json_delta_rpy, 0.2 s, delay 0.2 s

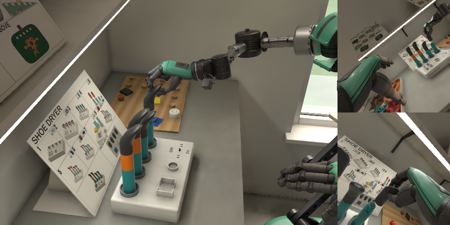R 645 -327 269, 49 -34 -80, 66 -45 60, 15, tips 14 31 124, 24 61 125, 6 61 126, -10 42 56, -22 42 51. L 553 245 311, 41 -46 -79, -52 59 -62, 96, tips 15 12 123, 21 -106 124, 4 -106 125, -13 -107 122, -28 -104 102. Base. Camera 988 580 806, -33 -77 -54, -92 39 1

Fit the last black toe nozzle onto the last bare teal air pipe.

{"right": {"position": {"x": 1.2, "y": 0.2, "z": -5.4}, "grip": 0.01}}
